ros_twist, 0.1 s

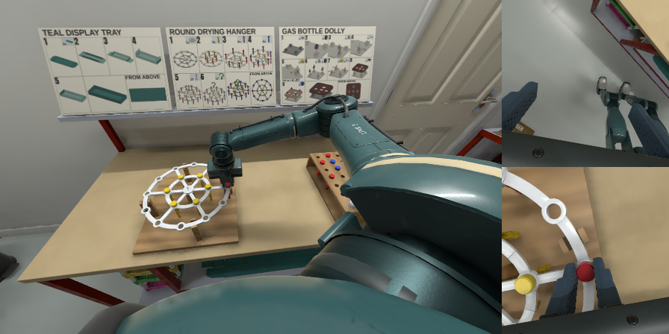R 493 -245 942, 18 -11 -98, -51 -86 0, 20. L 406 398 1162, 0 0 -100, 0 -100 0, 110. Base. Head -37 42. Camera 96 -51 1411, 59 -45 -67, -61 -79 0

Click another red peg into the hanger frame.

right_twist: {linear: {x: 0.000, y: 0.000, z: 0.000}, angular: {x: 0.00, y: 0.00, z: 0.00}}
right_gripper: {position: 0.035}
left_twist: {linear: {x: 0.000, y: 0.000, z: 0.000}, angular: {x: 0.00, y: 0.00, z: 0.00}}
left_gripper: {position: 0.110}
cmd_vel: {linear: {x: 0.000, y: 0.000}, angular: {z: 0.00}}
head: {pan: 0.00, tilt: 0.00}
